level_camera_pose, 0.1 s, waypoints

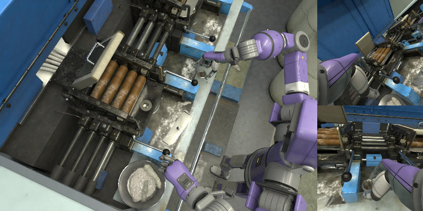R 185 945 539, -33 87 -36, -73 1 69, 23, tips 15 20 124, 15 72 125, 6 44 64, -10 42 57. L 22 795 102, -39 88 25, 52 44 -74, 42, tips 15 -7 124, 15 -86 126, 6 -43 74, -10 -40 66. Base. Camera 1067, -1 93 38, 100 1 0
R546736385467587464427501569023t500500500i500500500m500500500r500500500 L505699275461588525552544426042t500500500i500500500m500500500r500500500 B500500500

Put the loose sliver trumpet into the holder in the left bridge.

R543723381467588467432502573009t501510498i501490498 L505699276461589525551544426042m500500499 B499500500
